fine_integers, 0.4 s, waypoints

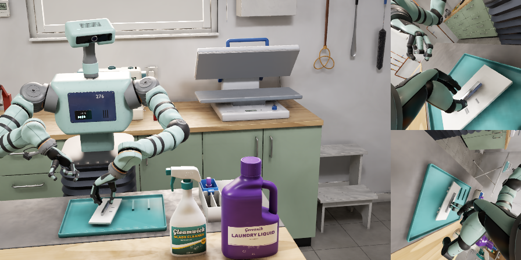R 531 -65 138, 76 15 -63, -43 84 -32, 37, tips 12 5 95, 13 73 96, 5 36 62. L 529 59 54, 0 0 -100, 19 98 0, 23, tips 13 -21 105, 18 -57 106, 3 -57 105. Base. Camera 2057 190 750, -95 11 -29, 12 99 -2
53087,-6530,13820,-6869,21549,-1230,3726,1244,488,9519,1303,7331,9577,529,3618,6238,52934,5920,5368,-2923,-31271,-5,2330,1274,-2124,10451,1777,-5706,10584,313,-5722,10512,0,0,0

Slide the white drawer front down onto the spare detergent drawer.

53061,-6524,13811,-6872,21545,-1238,3723,1263,556,9544,1307,7329,9574,530,3620,6249,52817,5851,3316,-2865,-31307,-7,2350,1272,-2102,10454,1777,-5754,10580,317,-5636,10506,-5,-17,0
